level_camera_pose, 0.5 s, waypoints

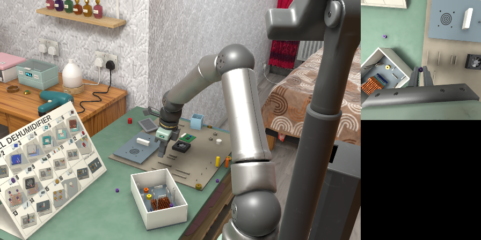R -31 807 1238, -15 99 5, 30 0 95, 11. Base. Camera 921, 2 47 88, 100 -5 0
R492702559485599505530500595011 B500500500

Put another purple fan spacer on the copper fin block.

R488700511483598498492500600000
